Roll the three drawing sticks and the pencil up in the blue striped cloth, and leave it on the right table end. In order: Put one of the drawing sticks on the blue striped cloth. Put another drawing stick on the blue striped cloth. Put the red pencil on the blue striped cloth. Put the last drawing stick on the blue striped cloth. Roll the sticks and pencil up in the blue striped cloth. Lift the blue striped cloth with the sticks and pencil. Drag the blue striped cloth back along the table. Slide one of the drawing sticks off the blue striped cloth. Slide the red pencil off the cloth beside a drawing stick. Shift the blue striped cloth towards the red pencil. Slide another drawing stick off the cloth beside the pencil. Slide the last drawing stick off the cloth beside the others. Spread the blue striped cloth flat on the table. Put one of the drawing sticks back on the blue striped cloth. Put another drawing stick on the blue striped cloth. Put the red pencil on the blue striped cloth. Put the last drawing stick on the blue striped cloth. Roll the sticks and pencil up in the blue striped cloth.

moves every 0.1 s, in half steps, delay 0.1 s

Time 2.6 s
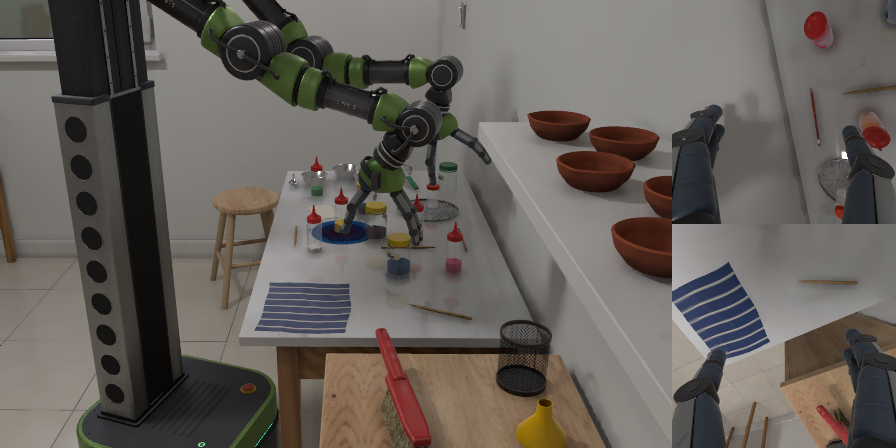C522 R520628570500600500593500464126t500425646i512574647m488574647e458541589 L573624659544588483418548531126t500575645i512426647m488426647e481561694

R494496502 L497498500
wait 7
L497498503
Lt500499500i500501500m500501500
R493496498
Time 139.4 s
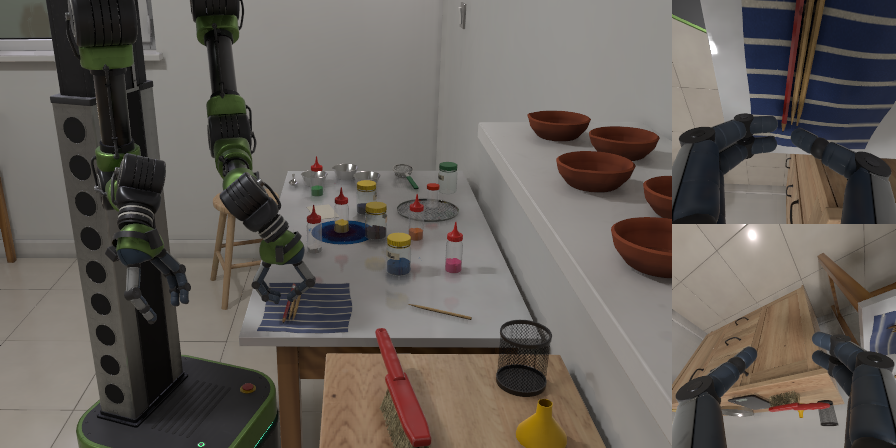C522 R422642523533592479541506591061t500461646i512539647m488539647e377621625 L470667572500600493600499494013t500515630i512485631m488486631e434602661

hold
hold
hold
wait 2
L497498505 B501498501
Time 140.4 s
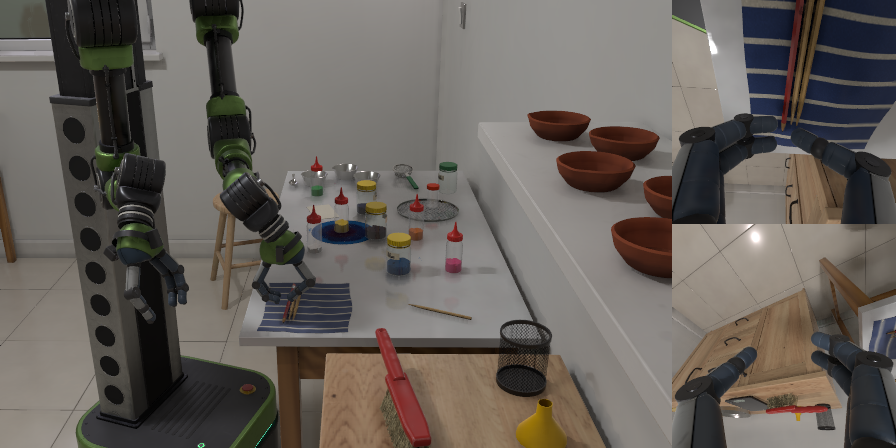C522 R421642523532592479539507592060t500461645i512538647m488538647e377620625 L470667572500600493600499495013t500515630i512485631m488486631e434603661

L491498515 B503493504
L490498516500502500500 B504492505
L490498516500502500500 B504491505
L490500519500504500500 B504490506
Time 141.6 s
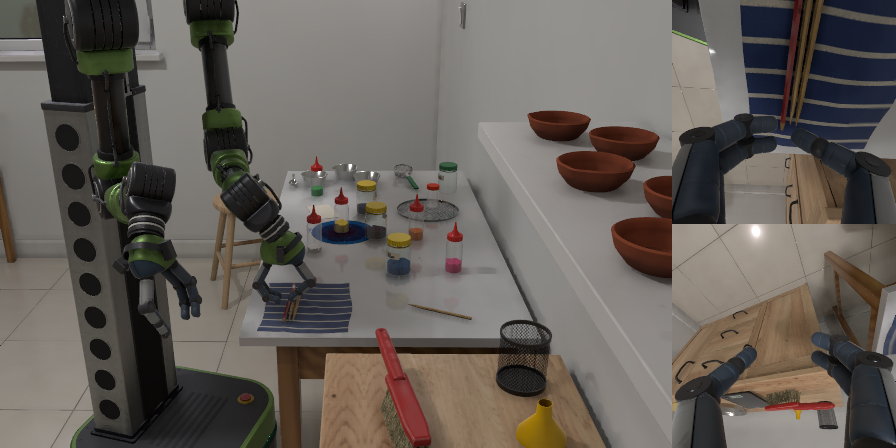C522 R430642510533593481534507594060t500461645i512538647m488538647e380620611 L471667572500600493600499494013t500515630i512485631m488486631e431610660

L483498530500504500500 B506485509
L483498530500504500500 B506485509
L484500531500504500500 B507484509
L484500531500504500500 B507484509
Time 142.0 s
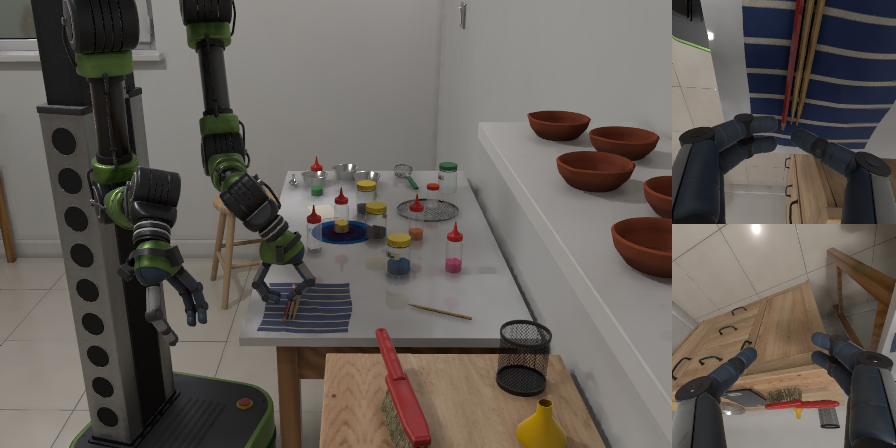C522 R435642504533592482532507595060t500461645i512538647m488538647e382620603 L470667572500600493600499495013t500515630i512485631m488486631e429613660

L484500531500504500500 B507484509
L484498531500504500500 B506484509
L483498532500504500500 B506484509
L481498531500506500500 B506484509
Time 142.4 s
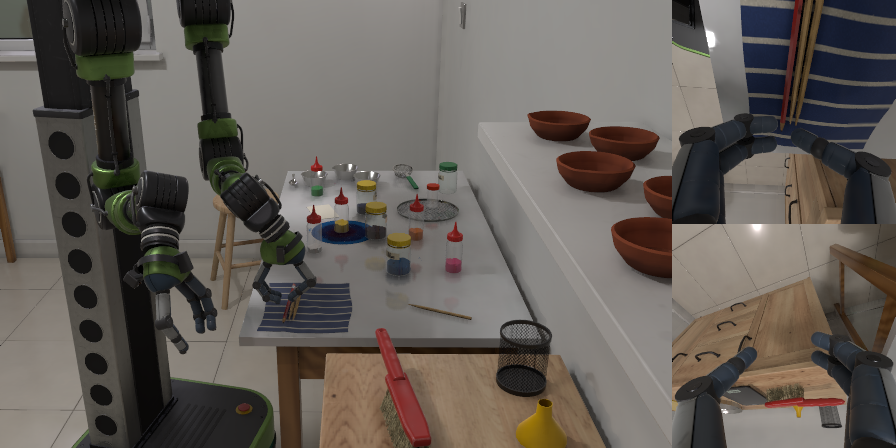C522 R440642498534593483529507595060t500461645i512538647m488538647e384620596 L471667572500600493600499495013t500515630i512485631m488486631e428615660

L481498531 B507484509
L484500531500504500500 B507485509
L486500527500504500500 B506486508
L487500529500504500500 B505486508
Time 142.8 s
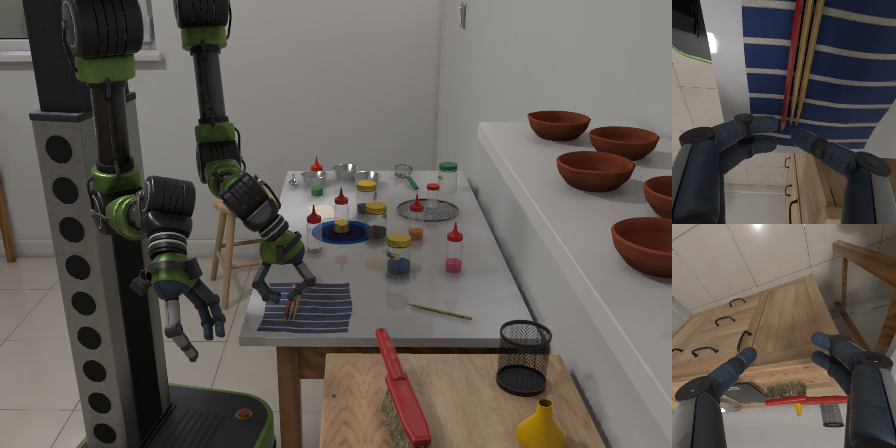C522 R445642493534593484527507596060t500461645i512538647m488538647e386620589 L471667572500600493600499495013t500515630i512485631m488486631e427617659

L486498527500504500500 B505486507
L483498527500504500500 B505487507
L486498524500504500500 B505488507
L488500523 B505489507
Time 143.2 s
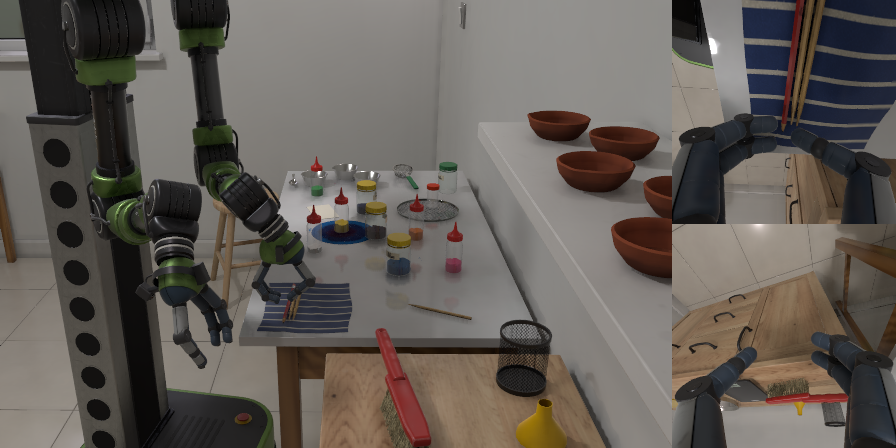C522 R448642488535592484525507597060t500461645i512538647m488538647e388620583 L470667572500600493600499494013t500515630i512485631m488486631e425619659

L489500522500502500500 B505490506
L490498519500502500500 B504491505
L490498519500504500500 B503491505
L490498516 B503492504
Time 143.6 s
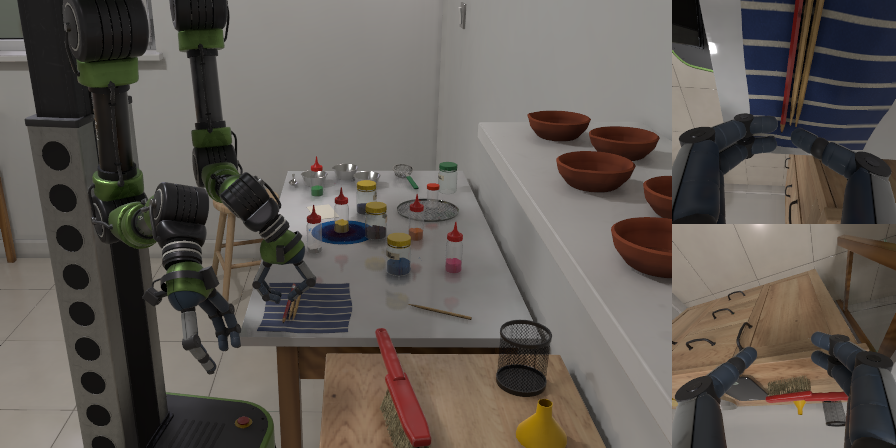C522 R452642485535593485523507597060t500461645i512538647m488538647e390620578 L471667573500600493600499495013t500515630i512485631m488486631e424620658

L490498513 B503493504
L493500514 B503494503
L495500512 B502495503
L495500509500502500500 B501497502
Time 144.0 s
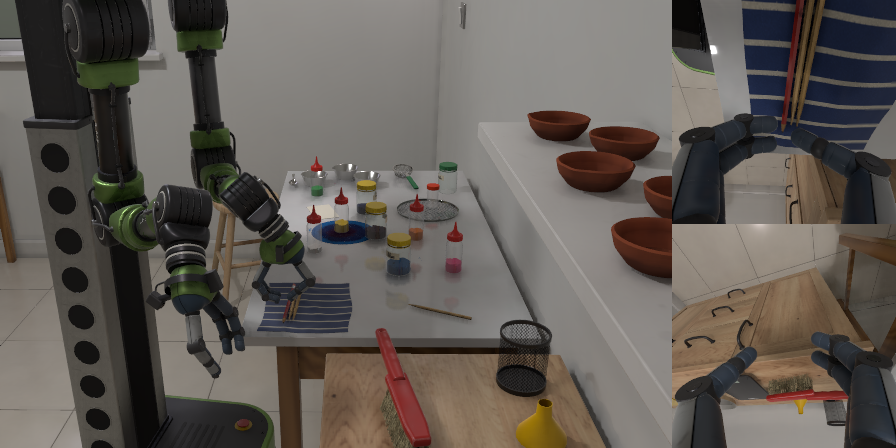C522 R454642482535593485522507597060t500461645i512538647m488538647e391620575 L470667573500600493600499495013t500515630i512485631m488486631e423620658

B501498501
L497498505
hold
L498498504 B500499501
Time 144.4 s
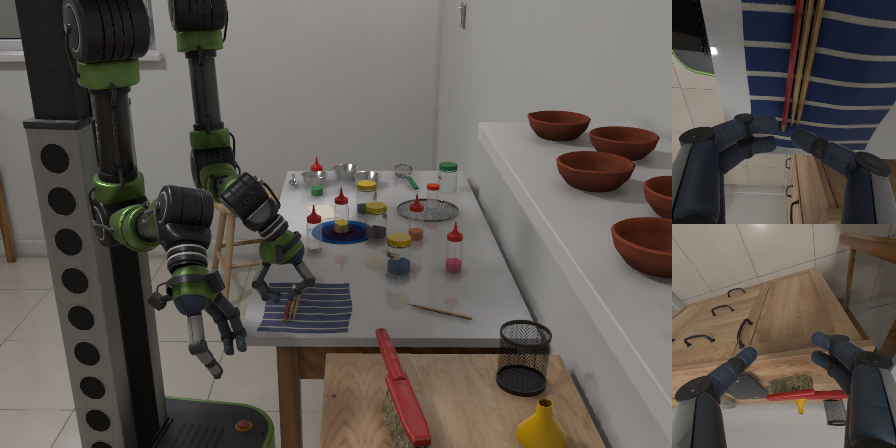C522 R455642482535592485522507597060t500461645i512538647m488538647e392620574 L470667573500600494600499494013t500515630i512485631m488486631e423620658

L497498505
L497500505 B501497502
L495500507 B502496502
L495500509 B502495503
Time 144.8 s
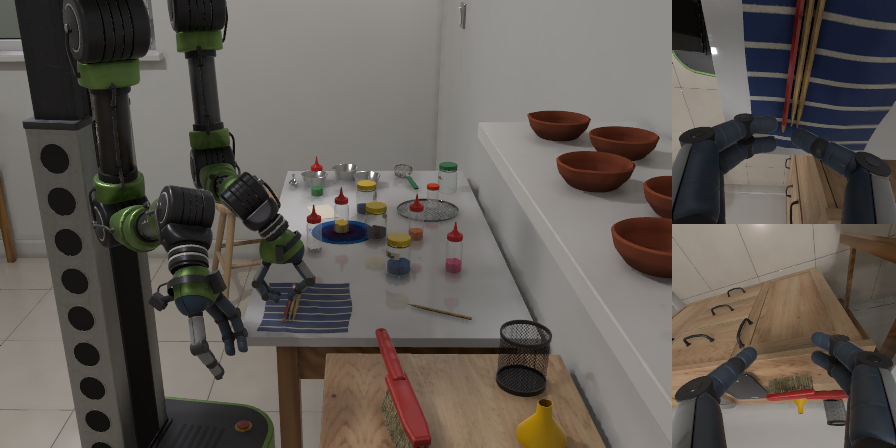C522 R455642481535592485521507597060t500461645i512538647m488538647e392620573 L470667573500600493600499494013t500515630i512485631m488486631e423620658

L493500511500502500500 B502495503
L493498514 B502494503
L492498512 B503494503
L493498514500502500500 B503493504
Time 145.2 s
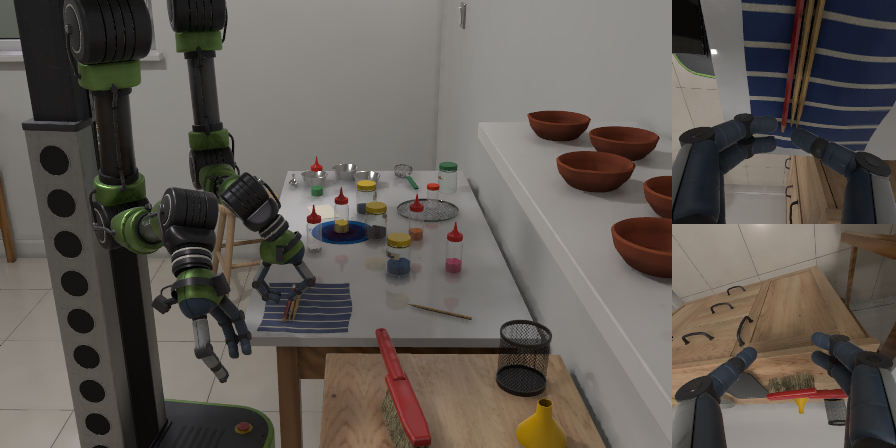C522 R457642479535592486520507598060t500461645i512538647m488538647e393620571 L470667573500600493600499494013t500515630i512485631m488486631e422621658

L491500515 B503492505
L491500518500504500500 B503491505
L488498517 B504491505
L488498517 B504491505
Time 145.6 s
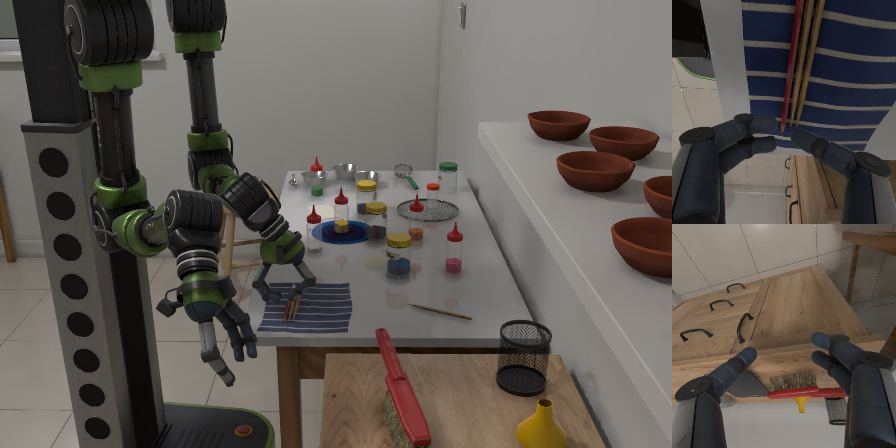C522 R460642476535592486519507598060t500461645i512538647m488538647e394620567 L470667573500600494600499494013t500515630i512485631m488486631e422621657

L490500519500502500500 B504491505
L489500522 B504490506
L488498520500504500500 B504490506
L488498520 B504490506
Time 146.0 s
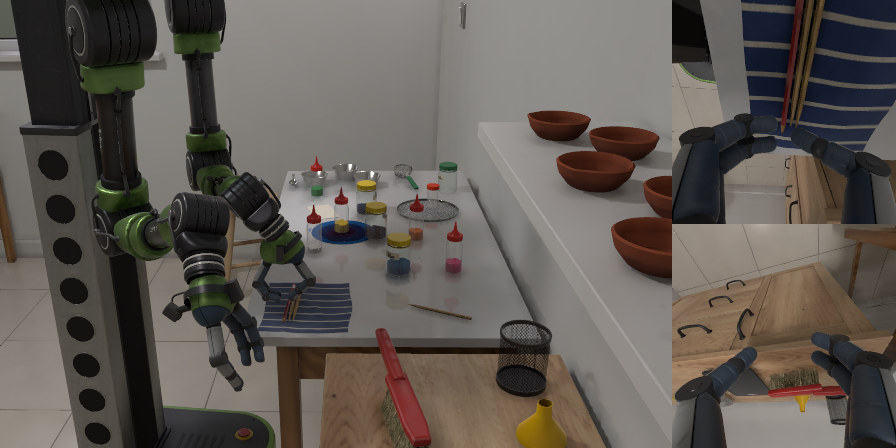C522 R463642473536592487517507598060t500461645i512538647m488538647e396620563 L470667573500600493600499495013t500515630i512485631m488486631e421621657

L488500520500504500500 B504490505
L488500520 B504490506
L490500519 B504490506
L490498519500502500500 B504490506
